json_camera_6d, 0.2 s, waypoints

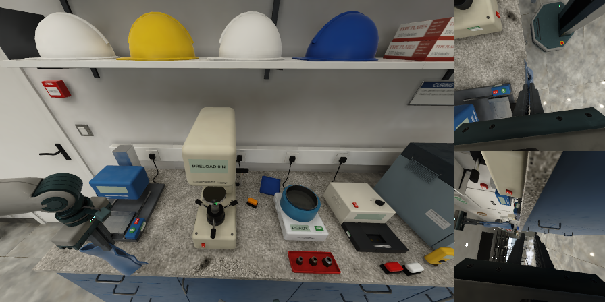R -22 601 587, -91 -14 39, 9 85 52, 25. L -391 309 498, -1 83 56, -3 56 -82, 5. Camera 1658, 0 -83 -56
{"right": {"position": [-0.022, 0.601, 0.587], "rotation": [0.403, -0.514, 0.757, 0.095, 0.846, 0.524], "gripper": 0.025}, "left": {"position": [-0.391, 0.309, 0.498], "rotation": [0.999, 0.024, -0.023, -0.032, 0.564, -0.825], "gripper": 0.005}}

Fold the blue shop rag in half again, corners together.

{"right": {"position": [-0.022, 0.601, 0.587], "rotation": [0.403, -0.514, 0.757, 0.095, 0.846, 0.524], "gripper": 0.025}, "left": {"position": [-0.391, 0.309, 0.498], "rotation": [1.000, 0.023, -0.021, -0.030, 0.563, -0.826], "gripper": 0.000}}
